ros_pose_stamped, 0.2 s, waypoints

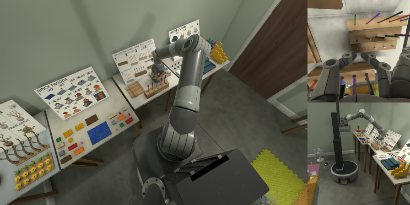R 694 -232 856, 14 -7 -99, 3 -100 7, 11, tips 0 -18 176, 30 123 159, 0 16 178, -30 122 159. Base. Head -25 60. Camera 1 128 1707, 45 -21 -87, -42 -91 0
pose: {position: {x: 0.6940, y: -0.2324, z: 0.8559}, orientation: {x: 0.997, y: 0.020, z: 0.067, w: 0.034}}
gripper: {position: 0.0107}
thumb: {thumb_x: 0.0000, thumb_y: -0.0181, thumb_z: 0.1762}
index: {index_x: 0.0303, index_y: 0.1226, index_z: 0.1589}
middle: {middle_x: 0.0000, middle_y: 0.0159, middle_z: 0.1782}
ring: {ring_x: -0.0303, ring_y: 0.1221, ring_z: 0.1593}
base: {forward: 0.0000, left: 0.0000, turn_left: 0.000}
head: {pan: -0.436, tilt: 1.046}

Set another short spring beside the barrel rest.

pose: {position: {x: 0.6954, y: -0.2298, z: 0.8348}, orientation: {x: 0.997, y: 0.019, z: 0.070, w: 0.036}}
gripper: {position: 0.0112}
thumb: {thumb_x: 0.0000, thumb_y: -0.0179, thumb_z: 0.1761}
index: {index_x: 0.0303, index_y: 0.1251, index_z: 0.1565}
middle: {middle_x: 0.0000, middle_y: 0.0157, middle_z: 0.1784}
ring: {ring_x: -0.0303, ring_y: 0.1253, ring_z: 0.1562}
